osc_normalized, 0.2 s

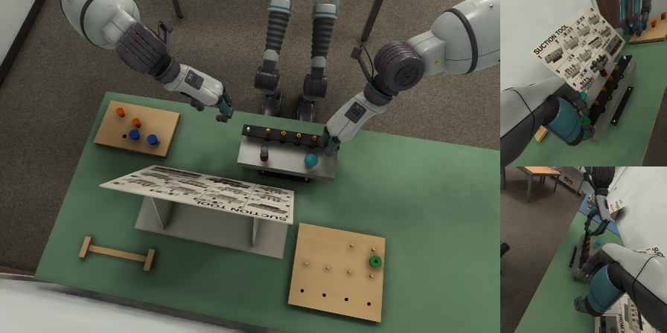R 610 -184 956, 0 0 -100, 17 99 0, 40, tips 22 28 153, 34 89 154, 9 88 155. L 625 156 921, 0 0 -100, -84 54 0, 22, tips 29 -36 153, 33 -79 155, 8 -77 154. Base. Camera 1053 37 1772, -35 -10 -93, -19 98 -3

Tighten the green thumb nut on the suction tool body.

[0.000, 0.000, 0.000, 0.000, 0.000, 0.000, 0.33, 0.000, 0.000, 0.000, 0.000, 0.000, 0.000, 0.000, 0.000, 0.000, 0.000, 0.000, 0.000, 0.000, 0.000, 0.000, 0.45, -0.016, 0.034, 0.000, 0.000, -0.032, 0.000, 0.003, -0.046, 0.000, 0.000, 0.000, 0.000]
